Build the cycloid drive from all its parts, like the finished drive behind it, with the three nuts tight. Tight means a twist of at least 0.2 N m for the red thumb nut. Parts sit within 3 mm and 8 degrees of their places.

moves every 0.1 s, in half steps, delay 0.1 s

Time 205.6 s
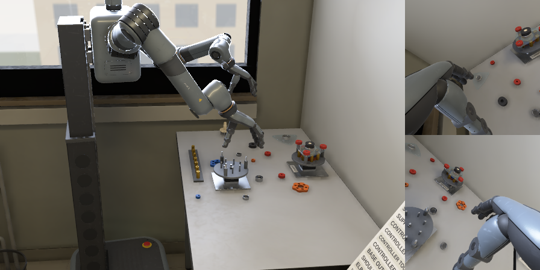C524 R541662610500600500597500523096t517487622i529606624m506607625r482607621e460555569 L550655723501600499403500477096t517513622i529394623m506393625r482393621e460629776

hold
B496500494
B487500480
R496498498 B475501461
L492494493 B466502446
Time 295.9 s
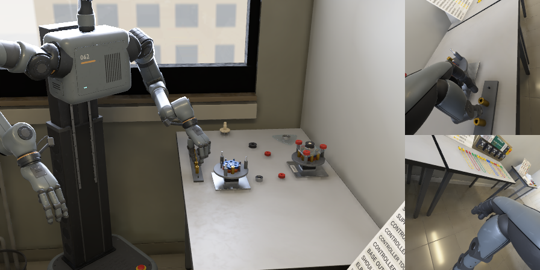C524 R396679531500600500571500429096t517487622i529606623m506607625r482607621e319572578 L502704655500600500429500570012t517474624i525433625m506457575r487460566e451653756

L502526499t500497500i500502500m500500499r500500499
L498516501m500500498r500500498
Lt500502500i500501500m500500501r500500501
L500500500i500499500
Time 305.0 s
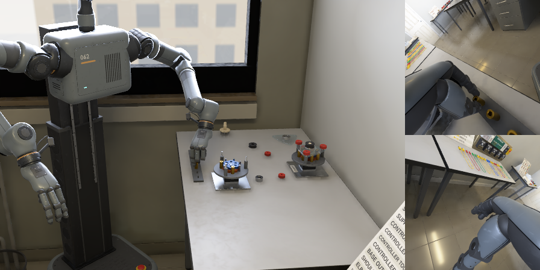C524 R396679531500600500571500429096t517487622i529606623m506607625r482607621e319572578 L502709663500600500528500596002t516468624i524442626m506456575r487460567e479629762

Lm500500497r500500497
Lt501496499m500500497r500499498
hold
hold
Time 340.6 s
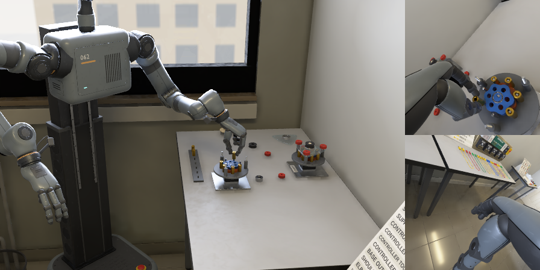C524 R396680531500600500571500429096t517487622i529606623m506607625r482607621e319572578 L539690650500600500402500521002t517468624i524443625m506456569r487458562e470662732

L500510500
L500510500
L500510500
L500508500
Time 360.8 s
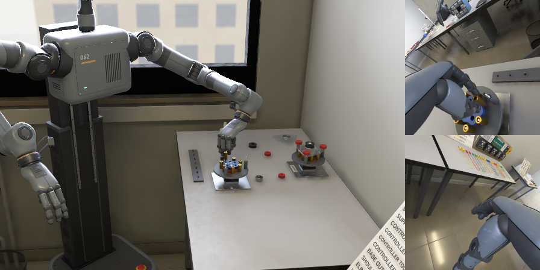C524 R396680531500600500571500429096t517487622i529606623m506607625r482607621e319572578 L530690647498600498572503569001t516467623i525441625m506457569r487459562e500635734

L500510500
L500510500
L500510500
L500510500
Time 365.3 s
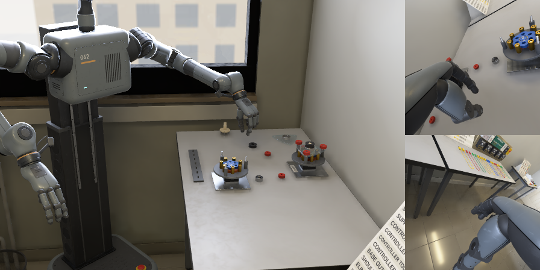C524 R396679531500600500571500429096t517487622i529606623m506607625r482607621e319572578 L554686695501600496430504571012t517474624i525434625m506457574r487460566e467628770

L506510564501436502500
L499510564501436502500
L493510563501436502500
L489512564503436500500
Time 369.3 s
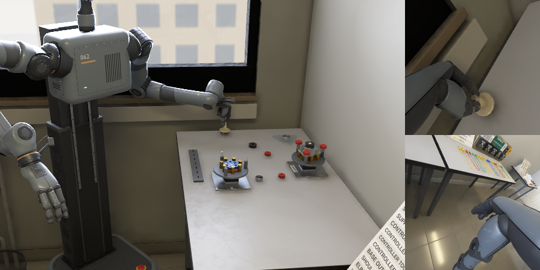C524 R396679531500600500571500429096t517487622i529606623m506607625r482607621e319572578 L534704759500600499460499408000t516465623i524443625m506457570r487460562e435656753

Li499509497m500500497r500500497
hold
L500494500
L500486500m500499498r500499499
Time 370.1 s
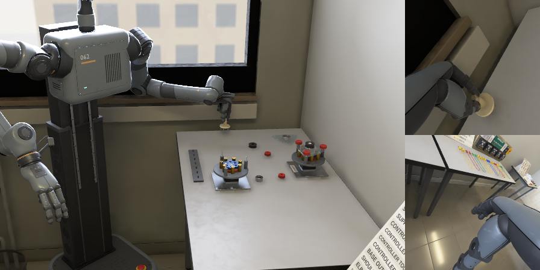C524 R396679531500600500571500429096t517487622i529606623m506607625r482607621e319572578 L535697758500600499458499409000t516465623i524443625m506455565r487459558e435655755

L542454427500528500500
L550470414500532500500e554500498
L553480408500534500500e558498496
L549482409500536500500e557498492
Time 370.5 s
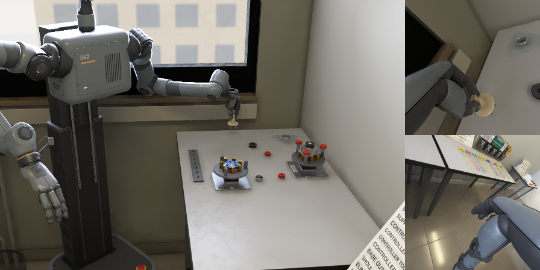C524 R396680531500600500571500429096t517487622i529606623m506607625r482607621e319572578 L544688742500600500440500420000t516465623i524443625m506455565r487459558e444655755

L542480410500538500500e551498491
L534480410498538501500e545496490
L528480412497538500500t503493498r500499500e543496490
L524482413499538498500e538496491
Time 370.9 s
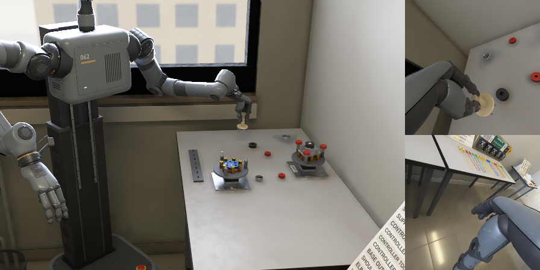C524 R396679531500600500571500429096t517487622i529606623m506607625r482607621e319572578 L554684723499600500421500439000t516465623i524443625m506455565r487459558e455654753

L520482414499538498500e537496489
L515482415497538500500e537494486
L508482415498536501500e533494487
L500482414500536500500
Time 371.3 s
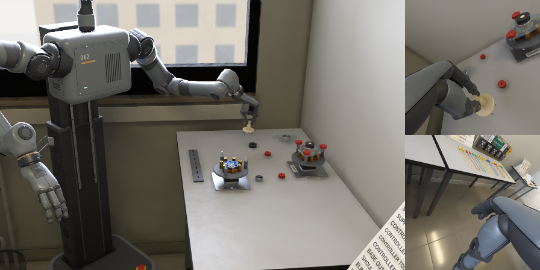C524 R396679531500600500571500429096t517487622i529606623m506607625r482607621e319572578 L558681705500600499407499464000t516466624i524443625m506455565r487458558e464653751

L491480416499538498500
L482482418499538498500
L478480416500538500500
L474482414498536501500
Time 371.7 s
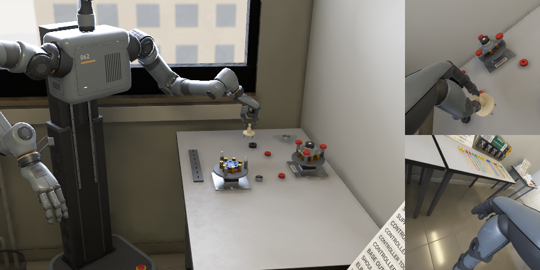C524 R396680531500600500571500429096t517487622i529606623m506607625r482607621e319572578 L556677686500600500400500491000t516466624i524443625m506455565r487458558e470652748

L471482414498536501500e529496485
L469482410498538501500e531494484
L463484410500538500500
L456488407500536500500
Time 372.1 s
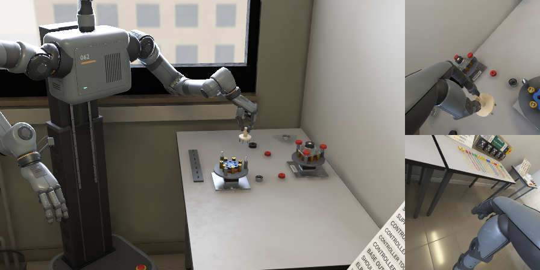C524 R396679531500600500571500429096t517487622i529606623m506607625r482607621e319572578 L550673667500600500402500519000t516466624i524443625m506455565r487458558e476651745

L449496408498534501500
L446502410498534501500
L452518421497530500500
L460536438497524500500
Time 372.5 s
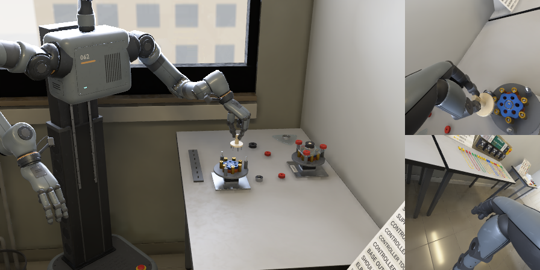C524 R396680531500600500571500429096t517487622i529606623m506607625r482607621e319572578 L539673647500600500410500543000t516466624i524443625m506455565r487458558e481652738

L475542464498514501500
L491538489500508500500
L500522500
hold
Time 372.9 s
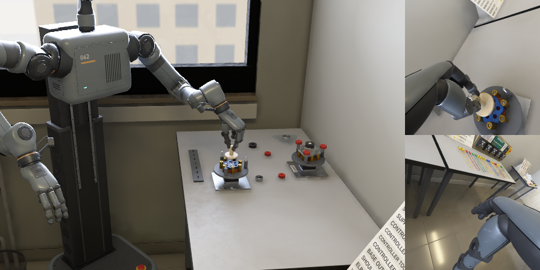C524 R396680531500600500571500429096t517487622i529606623m506607625r482607621e319572578 L535681640500600500415500552000t516466624i524443625m506455565r487458558e481654735

hold
L500500500
hold
L501500502497504500500
L500502503493508498500
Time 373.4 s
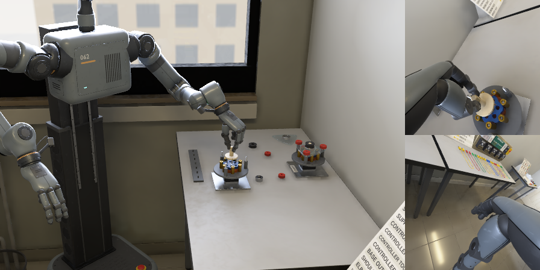C524 R396680531500600500571500429096t517487622i529606623m506607625r482607621e319572578 L535681640500600500415500552000t516466624i524443625m506455565r487458558e480654735

L500506503
L501508502497502500500
L500510500
L500512500
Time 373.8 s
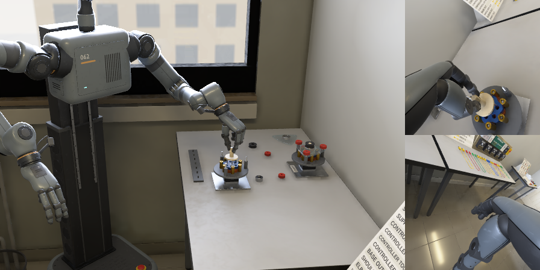C524 R396679531500600500571500429096t517487622i529606623m506607625r482607621e319572578 L535682641501600497416503555000t516466624i524443625m506455565r487458558e479654737

L500512500
L500510500
L500510500
L500510500e502496503
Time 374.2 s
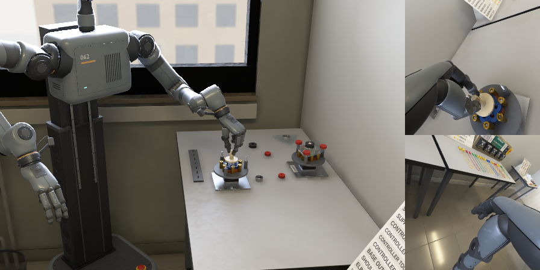C524 R396679531500600500571500429096t517487622i529606623m506607625r482607621e319572578 L535685641501600497416502555000t516466624i524443625m506455565r487458558e478655737

L500512500
L500510500
L500510500
L500510500
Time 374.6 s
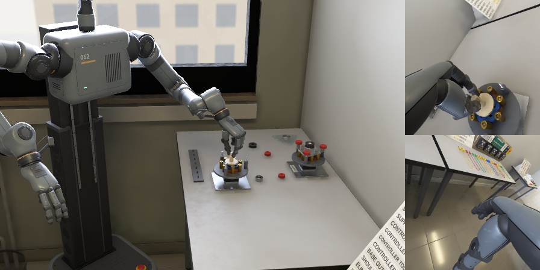C524 R396679531500600500571500429096t517487622i529606623m506607625r482607621e319572578 L535687641501600497416502555000t516466624i524443625m506455565r487458558e478654738

L500512500
L500510500
L498506501
L498504501
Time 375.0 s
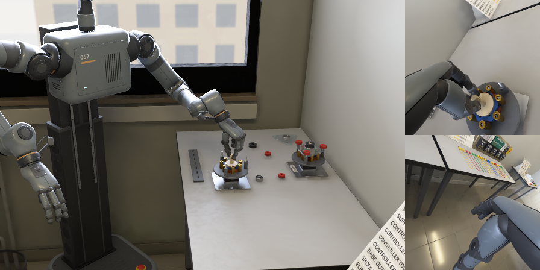C524 R396679531500600500571500429096t517487622i529606623m506607625r482607621e319572578 L536689641501600496416503555000t516466624i524443625m506455565r487458558e478655738

L500500500
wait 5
Lt502496499i500505498
Lt500499500i500501500
Lt500501500i500499500
Lt500501500i500498500
Lt500502500i500498500
Lt500503500i500497500
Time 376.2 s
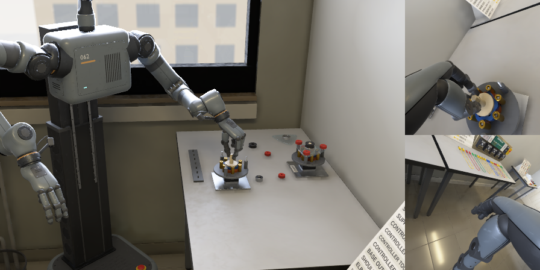C524 R396679531500600500571500429096t517487622i529606623m506607625r482607621e319572578 L535689641501600497416503555003t516468624i525441626m506455565r487458558e478655738

Lt500504500i500495500m500501503r500501503
Lt500502500i500497500m500500506r500501505
Lt501500500m500500507r500502506
Lm500500505r500501505
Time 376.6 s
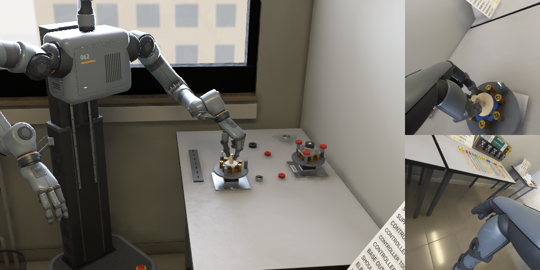C524 R396679531500600500571500429096t517487622i529606623m506607625r482607621e319572578 L536689641501600497416503555008t516471624i525437626m506456570r487459562e478655738

Li500500499m500500503
Lm500500502
Lr500500501
L500498500
L500490500t500505500i501495500
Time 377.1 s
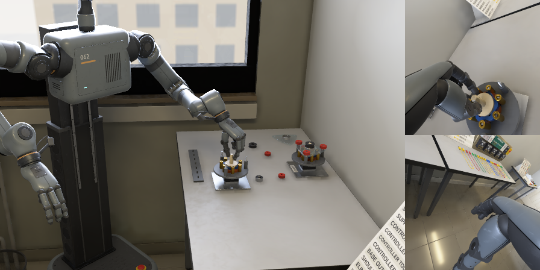C524 R396679531500600500571500429096t517487622i529606623m506607625r482607621e319572578 L536689641501600497416503555007t517470624i525437625m506456574r487460566e478655738

L500476500t500511500i501489500
L511464501500502500500t500511500i501489501
L534454504502506499500
L560462509503508500500i500497500
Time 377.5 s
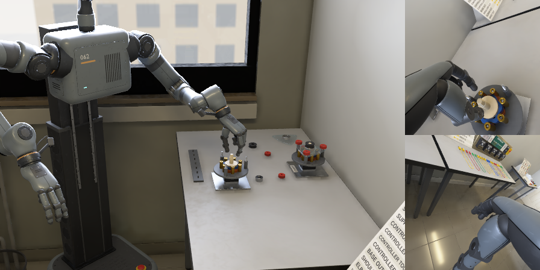C524 R396679531500600500571500429096t517487622i529606623m506607625r482607621e319572578 L537683641501600497417503556023t517481624i526426625m506456574r487460567e479654738

L583486512503508500500
L591512510501510502500
L589532510500512500500
L573550509502510499500
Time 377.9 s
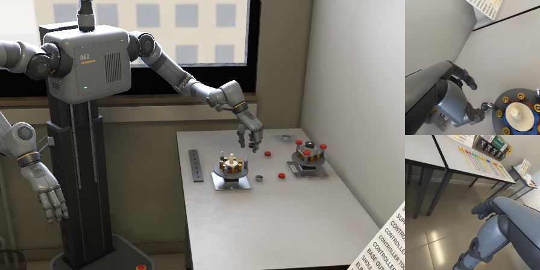C524 R396679531500600500571500429096t517487622i529606623m506607625r482607621e319572578 L554682643500600498421501562025t517482624i526425625m506456575r487460567e487649736

L543576507502510499500
L520590503502510499500
L508590501502508499500
L506574501
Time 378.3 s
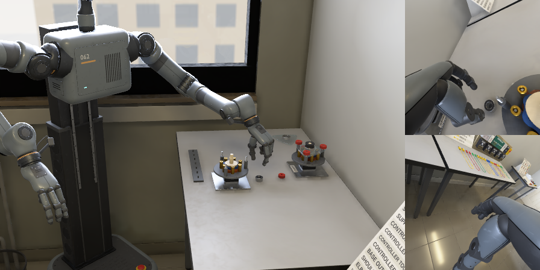C524 R396679531500600500571500429096t517487622i529606623m506607625r482607621e319572578 L563698645500600500426500567025t517482624i526425625m506456575r487460567e489649732

L503552500499502498500
L500530500
L498514501
L498504501500500500500
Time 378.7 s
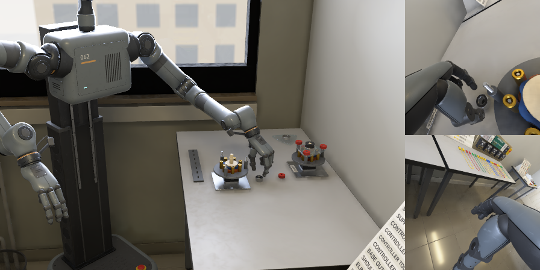C524 R396679531500600500571500429096t517487622i529606623m506607625r482607621e319572578 L564708645500600500427500569025t517482624i526425625m506456575r487460567e488651729

hold
hold
L502512496t500499500i500502500
L504524495
L502530496498500501500i500501500
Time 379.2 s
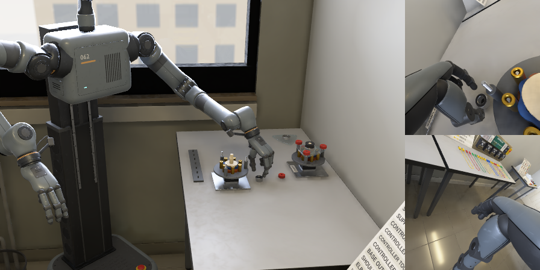C524 R396679531500600500571500429096t517487622i529606623m506607625r482607621e319572578 L564709645500600500427500569025t517482624i526425625m506456575r487460567e487652729

L502526499
L500516500
hold
hold
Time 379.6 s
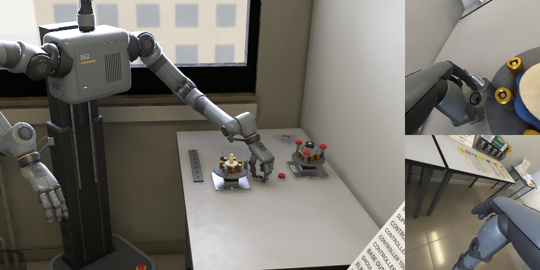C524 R396680531500600500571500429096t517487622i529606623m506607625r482607621e319572578 L564714644500600499427500569024t517481624i526426625m506456575r487460567e487653727

Lt500497500i500503500
Lt500495500i500505500
Lt500495500i500505500
Lt500495500i500505500
Lt500495500i500505500
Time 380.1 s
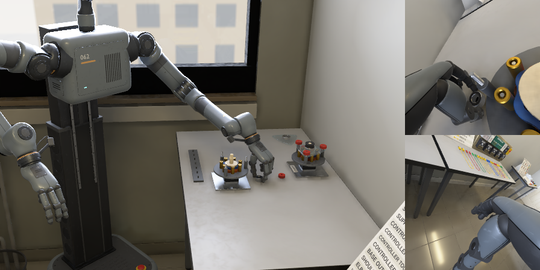C524 R396680531500600500571500429096t517487622i529606623m506607625r482607621e319572578 L564714644500600499427500569017t517477624i526431625m506456575r487460567e487653727

Lt500495500i500505500
Lt500498499i500503499
Lt501496499i500504499m500500498r500500498
Lt501494499i500506499m500500497r500500497
